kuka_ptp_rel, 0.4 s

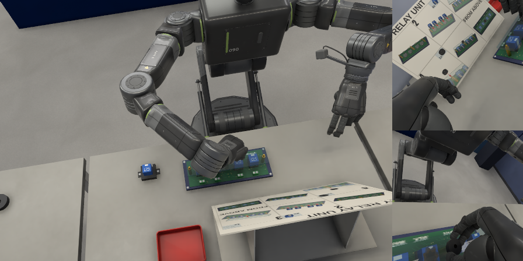R joints 107 30 -92 66 133 -101 -96, 515 -147 71, -1 0 -100, -74 67 1, 18, tips 16 30 124, 24 64 125, 6 62 125, -10 43 56, -22 42 50. L joints 106 59 -74 121 81 -77 39, 472 184 123, 0 -1 -100, -91 42 0, 67, tips 15 -6 124, 24 -88 125, 6 -88 125, -10 -40 66, -21 -39 60. Torso joints 188. Base. Camera 940 -234 923, -54 1 -84, 14 99 -8

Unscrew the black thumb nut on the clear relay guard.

R: PTP_REL {A1 -0.10, A2 -0.63, A3 0.19, A4 -0.52, A5 -0.38, A6 -1.18, A7 -1.09}
R: GRIP(3.2)
R: SET_thumb({thumb_x -1.8, thumb_y -8.7, thumb_z 4.6})
R: SET_index({index_x 0.2, index_y 4.5, index_z 1.6})
R: SET_middle({middle_x 0.0, middle_y 3.6, middle_z 1.2})
L: PTP_REL {A1 0.00, A2 0.06, A3 0.00, A4 0.06, A5 0.01, A6 0.02, A7 0.01}
L: GRIP(67.3)
